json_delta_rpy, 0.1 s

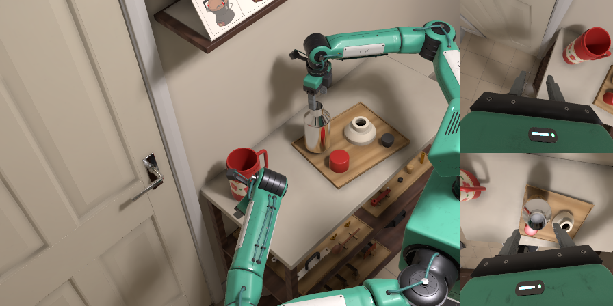R 605 -342 254, -1 0 -100, 0 -100 0, 72. L 597 153 266, 50 -5 -87, -10 -99 0, 44. Base. Camera -11 914 1619, 42 -51 -75, -85 -52 -12

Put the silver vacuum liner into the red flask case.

{"right": {"position": {"x": 1.0, "y": -1.3, "z": -4.3}}, "left": {"position": {"x": 3.5, "y": -26.0, "z": -10.6}, "rotation": {"roll": -0.2, "pitch": -2.5, "yaw": -0.4}, "grip": 0.41}}
